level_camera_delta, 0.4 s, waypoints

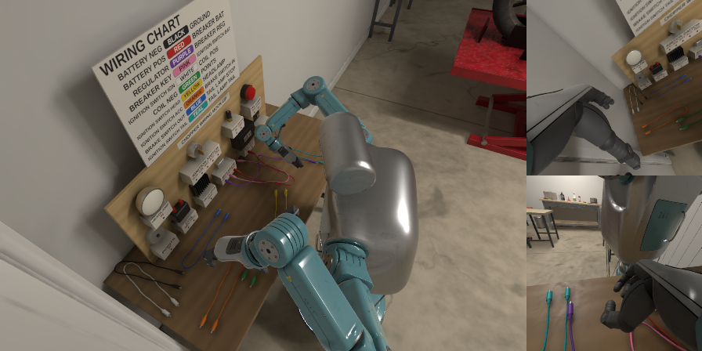R 97 1046 911, 51 82 26, 45 1 -89, 11, tips 17 28 107, 17 65 108, 6 43 74. L -96 645 266, 0 100 0, 97 0 -25, 96, tips 15 12 123, 21 -106 124, 4 -106 125. Base. Camera 1927, -5 78 62, 100 6 0

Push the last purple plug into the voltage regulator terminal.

R533523530499553500501t500500500i500500500m500500500 L501500500500500500500 B500500500
